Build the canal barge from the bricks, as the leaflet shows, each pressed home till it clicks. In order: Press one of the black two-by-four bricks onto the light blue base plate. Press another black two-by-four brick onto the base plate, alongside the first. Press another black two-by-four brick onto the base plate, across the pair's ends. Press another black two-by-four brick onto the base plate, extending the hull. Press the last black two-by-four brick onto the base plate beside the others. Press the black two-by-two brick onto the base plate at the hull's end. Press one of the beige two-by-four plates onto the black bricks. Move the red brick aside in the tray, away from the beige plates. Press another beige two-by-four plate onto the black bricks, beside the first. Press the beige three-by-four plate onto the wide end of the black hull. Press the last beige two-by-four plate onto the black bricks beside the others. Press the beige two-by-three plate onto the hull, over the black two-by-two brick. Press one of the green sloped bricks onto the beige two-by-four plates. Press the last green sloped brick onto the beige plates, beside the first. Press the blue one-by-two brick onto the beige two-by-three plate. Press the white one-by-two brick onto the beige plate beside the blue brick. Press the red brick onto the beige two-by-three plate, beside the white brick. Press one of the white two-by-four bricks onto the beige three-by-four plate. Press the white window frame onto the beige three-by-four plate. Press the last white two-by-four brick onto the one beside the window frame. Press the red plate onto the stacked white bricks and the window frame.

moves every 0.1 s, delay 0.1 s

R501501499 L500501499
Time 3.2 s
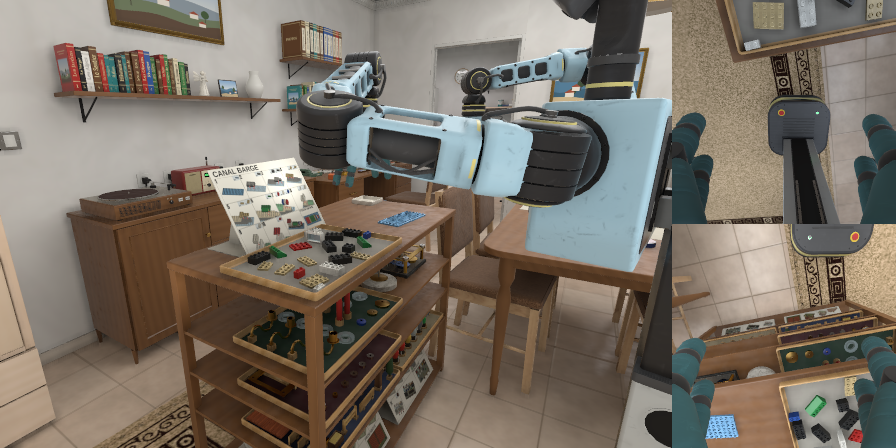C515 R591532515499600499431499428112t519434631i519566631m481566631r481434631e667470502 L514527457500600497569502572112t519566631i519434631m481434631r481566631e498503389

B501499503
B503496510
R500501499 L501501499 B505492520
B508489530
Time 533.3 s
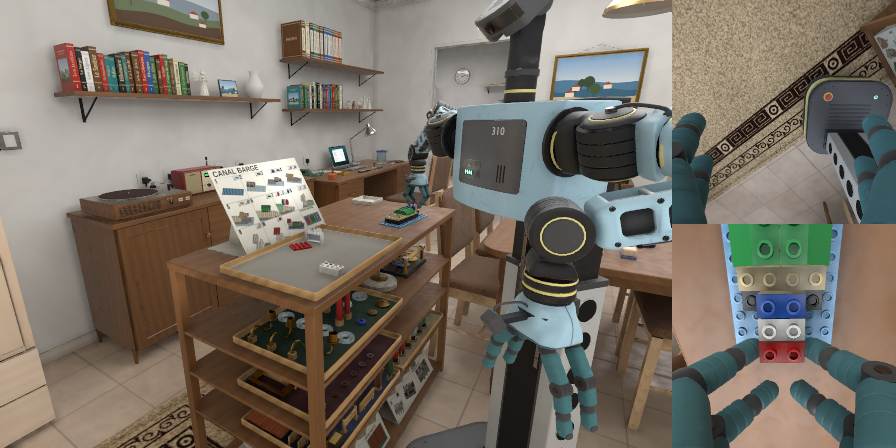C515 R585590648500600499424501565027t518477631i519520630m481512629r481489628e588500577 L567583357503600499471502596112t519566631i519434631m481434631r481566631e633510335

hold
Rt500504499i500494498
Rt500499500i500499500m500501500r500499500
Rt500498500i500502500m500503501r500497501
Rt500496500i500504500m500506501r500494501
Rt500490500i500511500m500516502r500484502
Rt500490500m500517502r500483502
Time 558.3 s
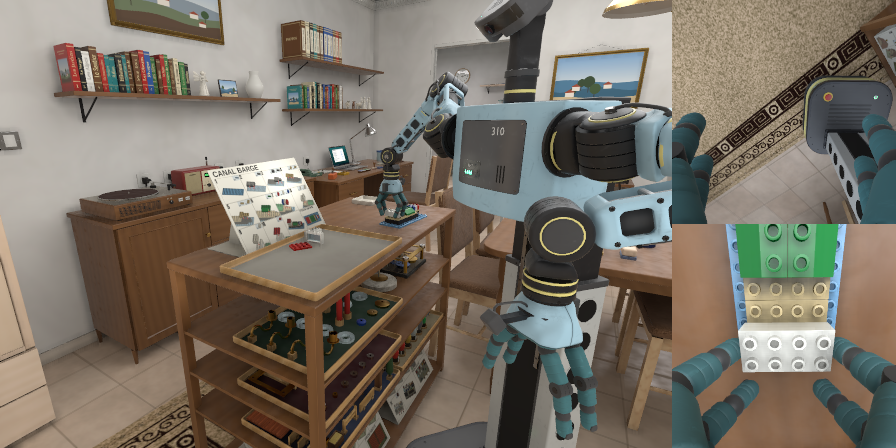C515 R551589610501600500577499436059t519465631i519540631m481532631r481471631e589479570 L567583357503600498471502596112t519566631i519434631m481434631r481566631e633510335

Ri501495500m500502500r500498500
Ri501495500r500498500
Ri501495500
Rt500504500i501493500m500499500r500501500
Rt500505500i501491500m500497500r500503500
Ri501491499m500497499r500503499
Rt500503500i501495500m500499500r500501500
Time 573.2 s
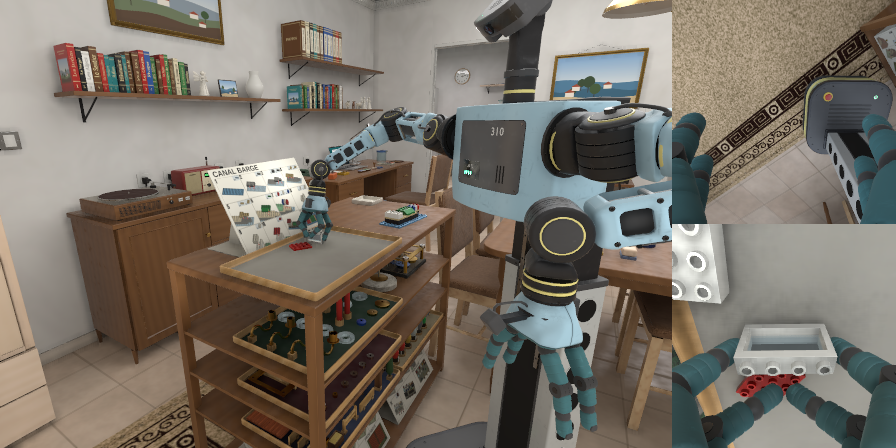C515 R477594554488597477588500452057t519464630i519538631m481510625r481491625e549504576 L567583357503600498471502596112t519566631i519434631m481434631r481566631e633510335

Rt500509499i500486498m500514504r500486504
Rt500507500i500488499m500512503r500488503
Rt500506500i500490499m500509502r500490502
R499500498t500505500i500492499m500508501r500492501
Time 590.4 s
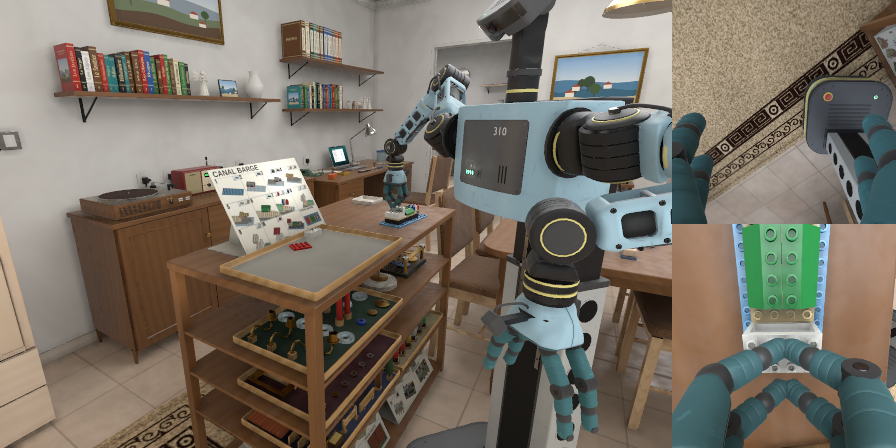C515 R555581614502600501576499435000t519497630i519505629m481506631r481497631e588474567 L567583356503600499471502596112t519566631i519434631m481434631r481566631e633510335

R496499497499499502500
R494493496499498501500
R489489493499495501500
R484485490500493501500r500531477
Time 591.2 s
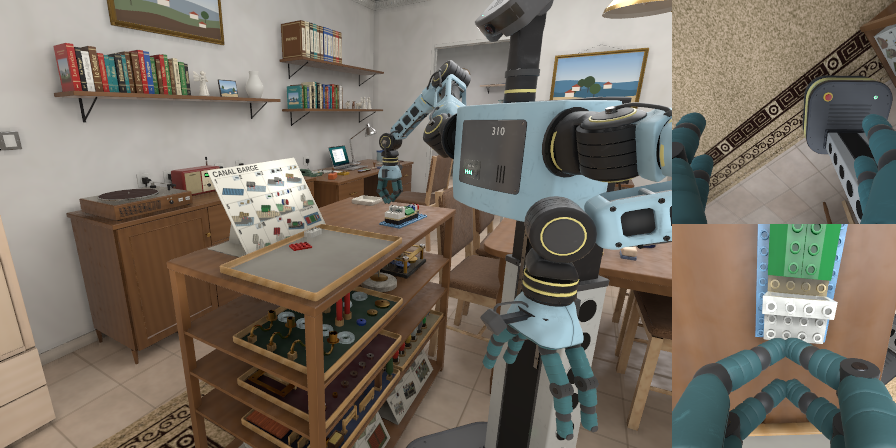C515 R547576610501600500584499446000t519494630i519507630m481507630r481494630e588471565 L567583357503600499471502596112t519566631i519434631m481434631r481566631e633510335

R464497481500480500500t500487501i500512501m500512501r500486501
R464498480501478501500t500494501i500507501m500507501r500492501
R464499480501477501500t500490500i500511500m500511500r500489500
R464500480501477501500t500496500i500505500m500505500r500495500
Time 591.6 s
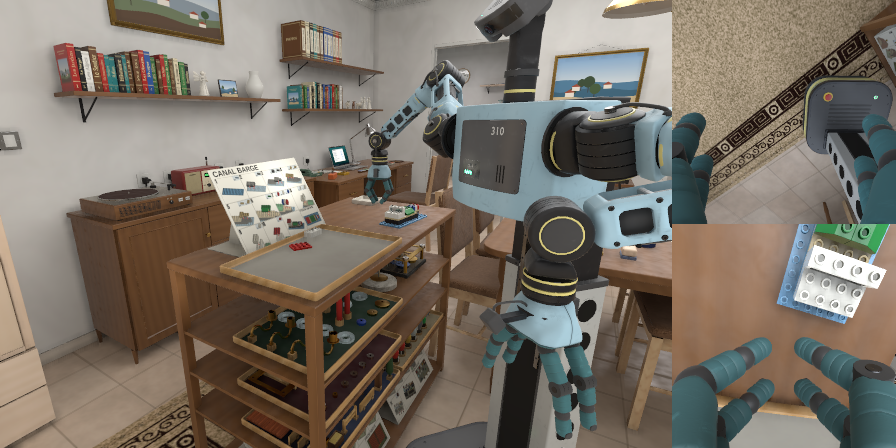C515 R537575605500600500593500464017t519483631i519516631m481516631r481483631e585471566 L566583357503600498471502596112t519566631i519434631m481434631r481566631e633510335

R464502480500476501500t500491500i500510500m500509500r500491500
R464503480500476501500t500496500i500505500m500505500r500495500
R464503480501476501500t500491500i500509500m500509500r500491500e491515512
R463503480501476501500t500496500i500504500m500505500r500495500
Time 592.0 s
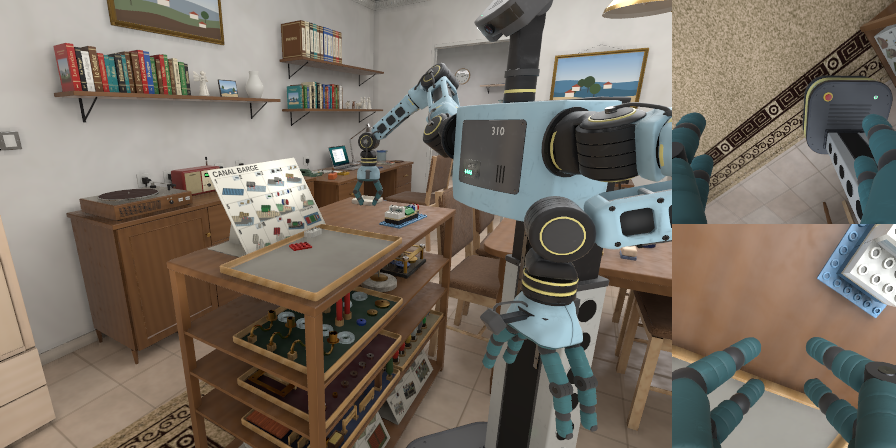C515 R526575599500600501599500489033t519475632i519525631m481525631r481475631e581473568 L567583357503600498471502596112t519566631i519434631m481434631r481566631e633509335

R463503480501476501500t500492500i500509500m500509500r500491500
R463504480501476501500t500496500i500505500m500505500r500495500
R463504481501476501500t500491500i500509500m500509500r500491500
R463504481501476500500t500495500i500505500m500505500r500495500
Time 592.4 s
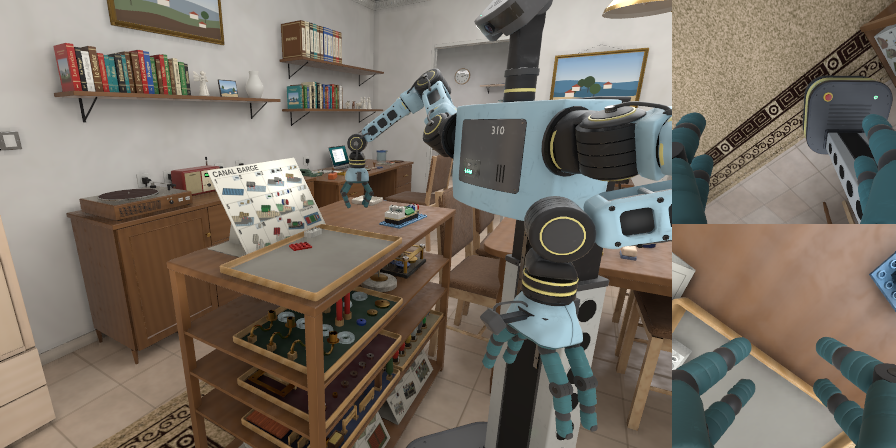C515 R515576593499600502599501515048t519468632i519532631m481532631r481468631e576476571 L567583357503600498471502596112t519566631i519434631m481434631r481566631e633509335

R464504480501477500500t500492500i500509500m500509500r500491500
R463504479501477501500i500506500m500505500r500495500
R464505480501476501500t500492500i500509500m500509500r500491500
R464506480501476501500m500506500
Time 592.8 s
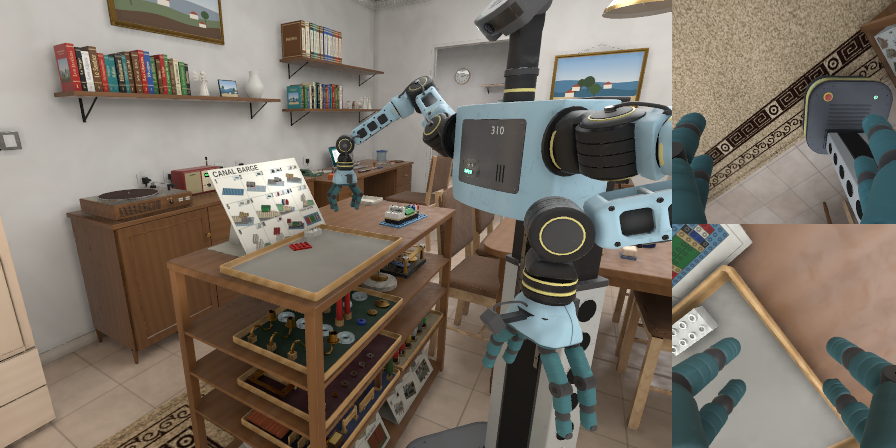C515 R504577587498600502592501540064t519459632i519540631m481540631r481460632e569481573 L567583357503600498471502596112t519566631i519434631m481434631r481566631e633509335

R464508480501476500500
R464509480501477500500
R465511480501478500500
R467511481501479501500
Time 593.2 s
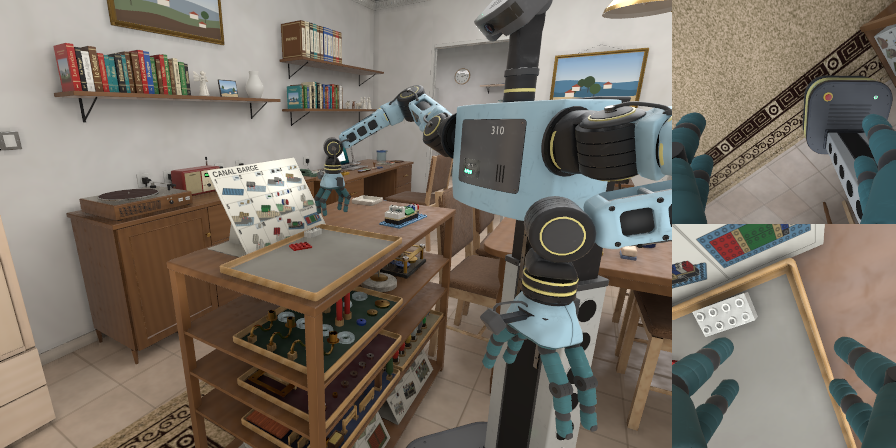C515 R493579582498600502578500562074t519455632i519545631m481545631r481455632e562488575 L567583357503600498471502596112t519566631i519434631m481434631r481566631e633509335

R471512483501481501500
R474512486501484501500
R479513488501487500500
R482513490501489500500
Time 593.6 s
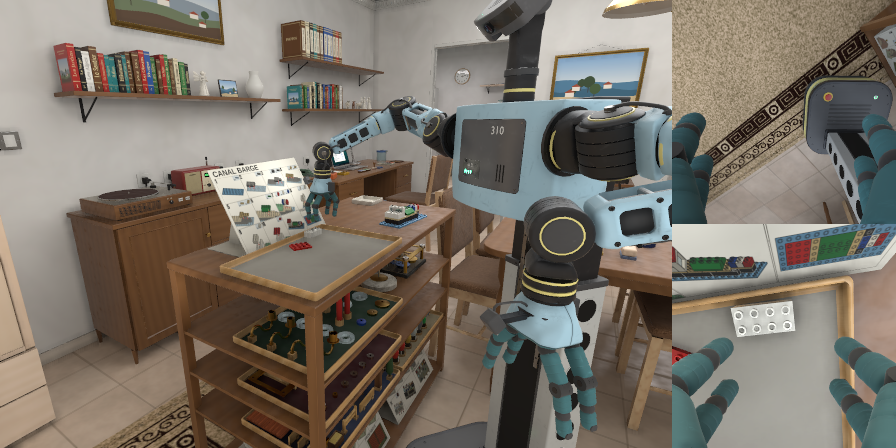C515 R483583577497600503563500578074t519455632i519545631m481545631r481454632e554498577 L567583357503600498471502596112t519566631i519434631m481434631r481566631e633509335

R487513491501492500500
R491512493
R494510495500497501500
R496507497
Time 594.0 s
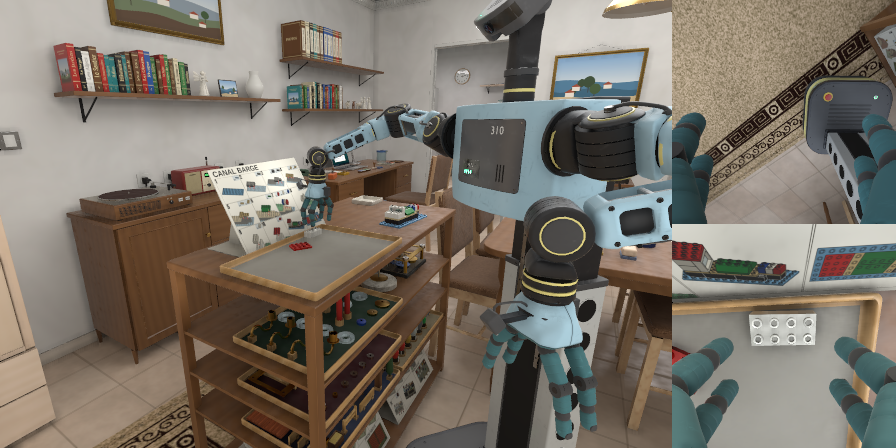C515 R480586575497600503558499582074t519455632i519545631m481545631r481454632e552501577 L567583357503600498471502596112t519566631i519434631m481434631r481566631e633509335

R498505498
hold
hold
hold
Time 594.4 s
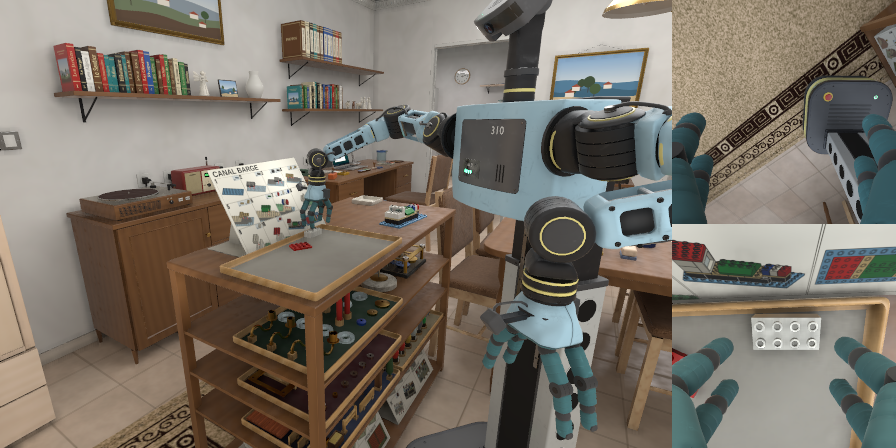C515 R480587575496600503557500582074t519455632i519545631m481545631r481454632e551502576 L567583357503600498471502596112t519566631i519434631m481434631r481566631e633509335

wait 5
R499503499
R499504499
R500508499
R500511499501500499500
R500514499
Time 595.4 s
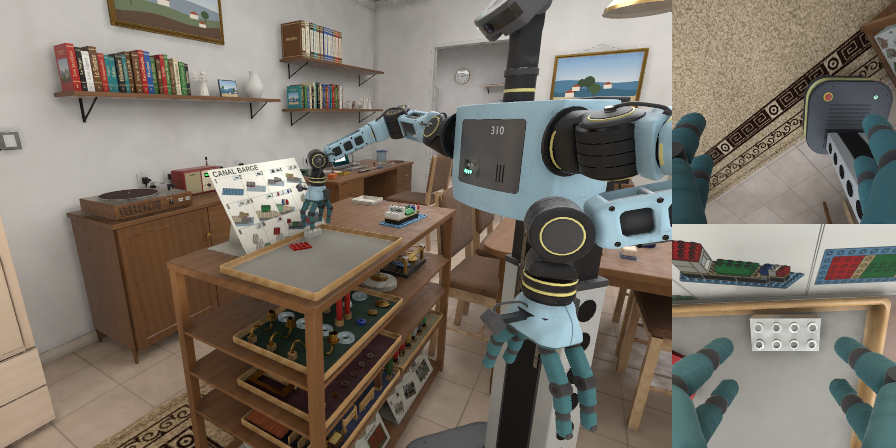C515 R480588575496600503557500582074t519455632i519545631m481545631r481454632e551503576 L567583357503600498471502596112t519566631i519434631m481434631r481566631e633509335

R499515499
R499515499501500500500
R499514499
R499514498
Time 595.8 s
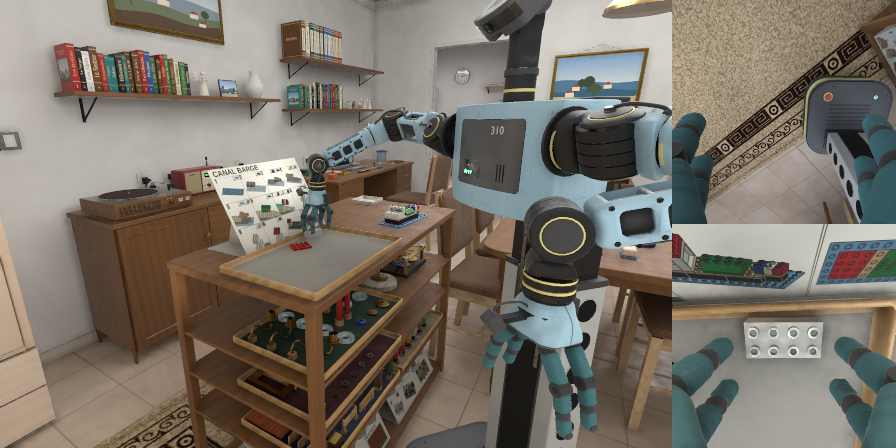C515 R480592575497600504557499582074t519455632i519545631m481545631r481454632e550505576 L567583357503600498471502596112t519566631i519434631m481434631r481566631e633509335

R499513498
R498511498
R499509498
R499506498
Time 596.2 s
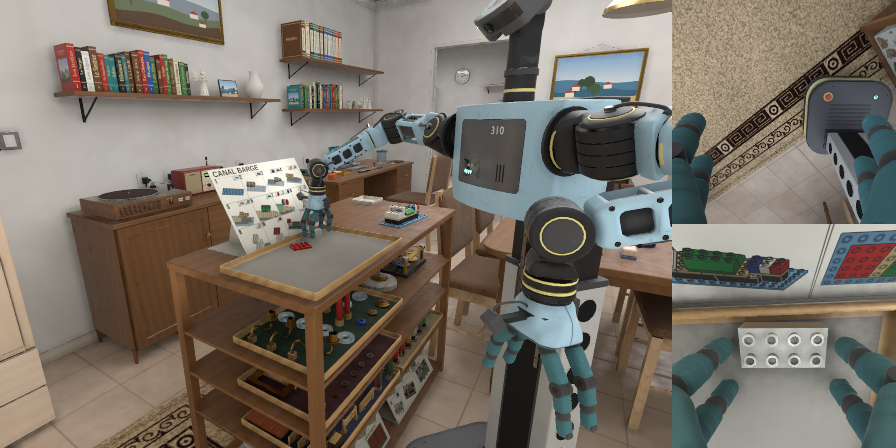C515 R480596575496600504557499582074t519455632i519545631m481545631r481454632e549507576 L567583357503600498471502596112t519566631i519434631m481434631r481566631e633509335

hold
hold
hold
Rt500504500i500495500m500495500r500505500
Rt500510500i500489500m500489500r500511500
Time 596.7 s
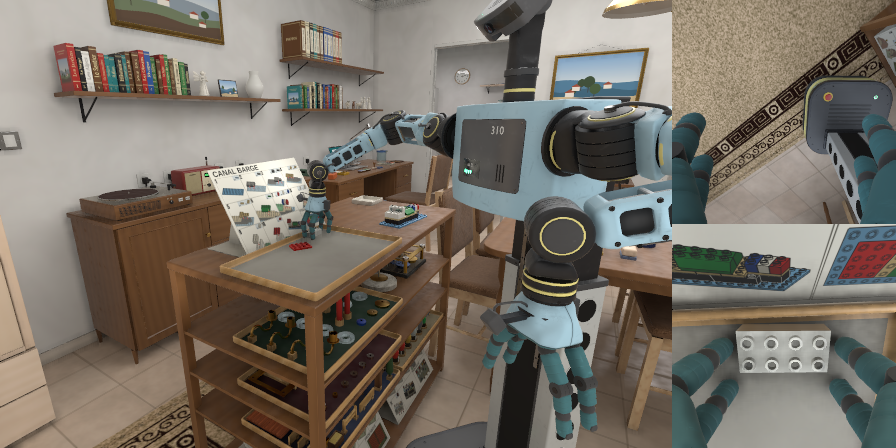C515 R480597575496600504557499582074t519455632i519545631m481545631r481454632e549507576 L567583357503600498471502596112t519566631i519434631m481434631r481566631e633509335

Rt500510500
Rt500502500i500495500m500495500r500505500
Rt500510498i500483497m500484497r500516497
Rt500519496i500469493m500472493r500528493
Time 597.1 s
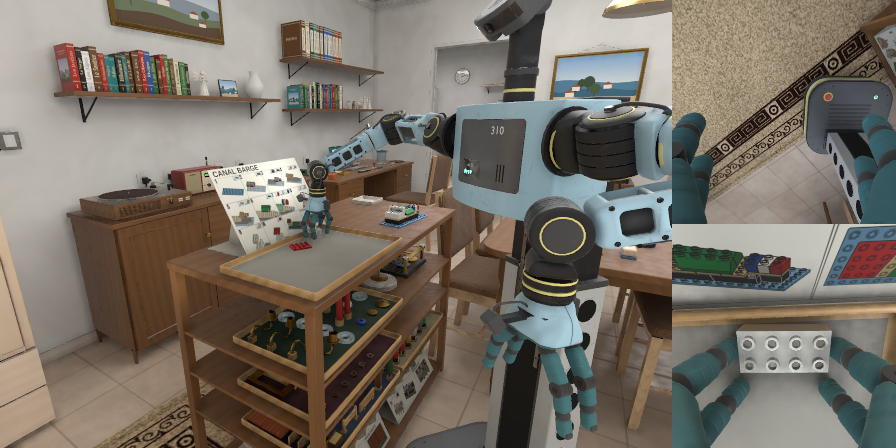C515 R480597575496600504557499582061t519461632i519539631m481536631r481464632e549507576 L567583357503600498471502596112t519566631i519434631m481434631r481566631e633509335

Rt500523494i500465490m500468490r500531490
Rt500517497i500472494m500484496r500515496
Rt500511499i500479497m500504502r500495502
Rt500507500i500485498m500517506r500483506
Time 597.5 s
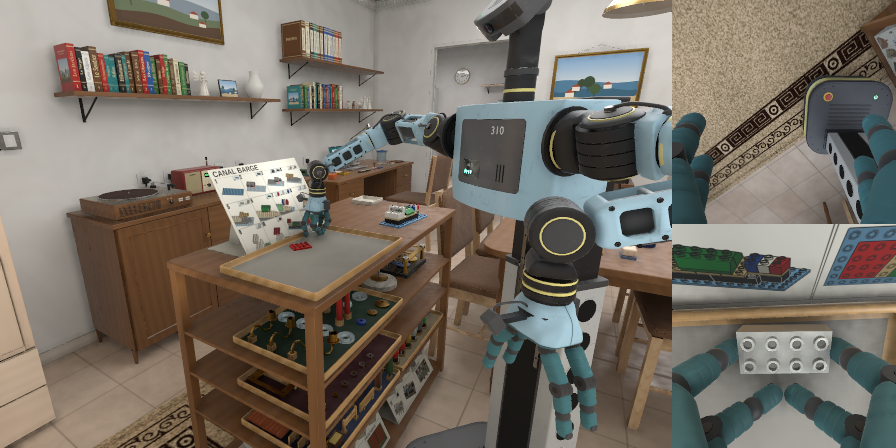C515 R480597575496600504557499582058t519463631i519537631m481509625r481489625e549507576 L567583357503600498471502596112t519566631i519434631m481434631r481566631e633509335

Rt500504500i500490499m500519505r500481505
Rt500503500i500493499m500516503r500484503
Rt500502500i500496500m500512502r500488502
Rt500501500i500498500m500510501r500491501
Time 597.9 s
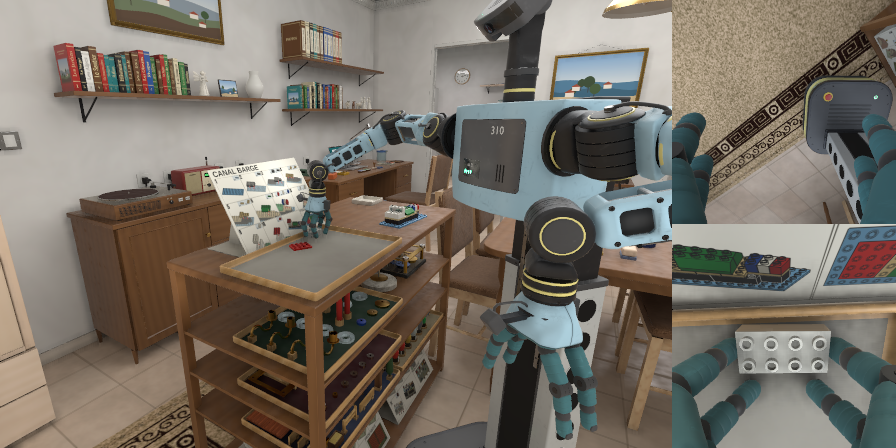C515 R480597575496600504557499582060t519462631i519537631m481527630r481471631e549507576 L567583357503600498471502596112t519566631i519434631m481434631r481566631e633509335

R499500498t500503500i500495500m500503500r500497500
R499498498t500507499i500489499m500495499r500505499
R499494498t500511499i500482498m500487498r500513498
R499491498t500513498i500479496m500485497r500516497
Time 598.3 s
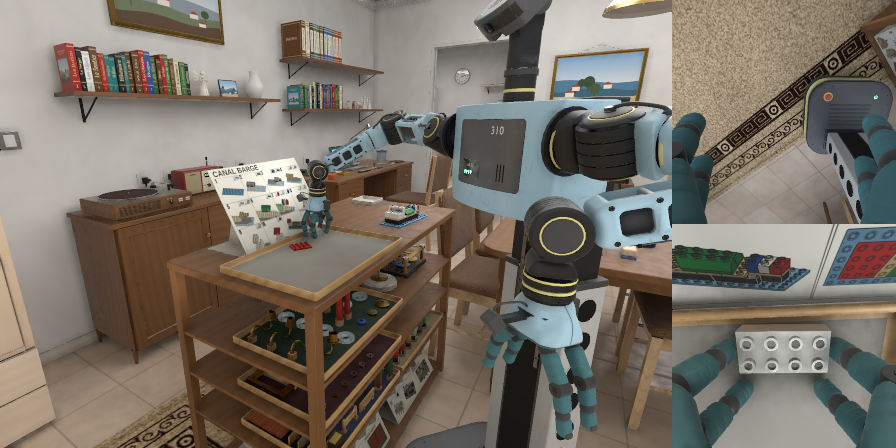C515 R480597575496600504557499582059t519462631i519538631m481530631r481469631e549507576 L567583357503600498471502596112t519566631i519434631m481434631r481566631e633509335

R499492498t500515498i500477496m500486497r500514497
R499494498t500513499i500481497m500495499r500505499
R499495499t500510499i500486498m500504501r500496501
R500494499t500508500i500489499m500509502r500491502
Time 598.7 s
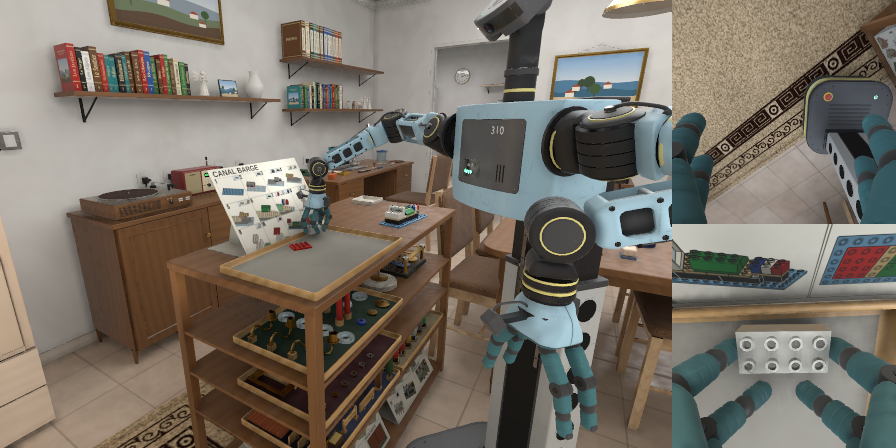C515 R480594575496600504557499582058t519463631i519537631m481517628r481482628e549506576 L567583357503600498471502596112t519566631i519434631m481434631r481566631e633509335

R501493500t500507500i500491499m500510502r500490502
R503491500t500506500i500492499m500508501r500492501
R506490501t500505500i500493499m500506501r500494501
R508489502m500504501r500495501
